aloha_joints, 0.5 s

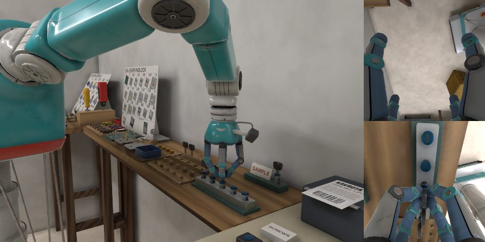R joints 55 106 -76 117 95 -61 -96, 326 -507 53, 1 0 -100, -50 87 0, 7, tips 0 -11 122, 10 0 122, 0 10 123, -10 0 123. L joints 70 126 -63 123 -65 86 -49, 269 503 236, 0 0 -100, 42 -91 0, 126, tips 0 73 123, 73 0 123, 0 -73 123, -73 0 123. Torso joints 405. Base. Camera -240 -864 294, 75 64 -18, 65 -76 0
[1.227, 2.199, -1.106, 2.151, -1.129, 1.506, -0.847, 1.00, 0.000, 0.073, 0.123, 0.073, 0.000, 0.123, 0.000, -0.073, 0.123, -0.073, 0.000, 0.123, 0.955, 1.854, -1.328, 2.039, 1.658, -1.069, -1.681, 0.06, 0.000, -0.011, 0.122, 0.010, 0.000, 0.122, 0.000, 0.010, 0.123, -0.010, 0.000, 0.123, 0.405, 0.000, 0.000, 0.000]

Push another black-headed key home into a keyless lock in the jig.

[1.227, 2.199, -1.106, 2.151, -1.129, 1.507, -0.847, 1.00, 0.000, 0.073, 0.123, 0.072, 0.000, 0.123, 0.000, -0.073, 0.123, -0.073, 0.000, 0.123, 0.954, 1.855, -1.329, 2.038, 1.659, -1.067, -1.684, 0.11, 0.000, -0.015, 0.122, 0.014, 0.000, 0.123, 0.000, 0.014, 0.123, -0.014, 0.000, 0.123, 0.405, 0.000, 0.000, 0.000]
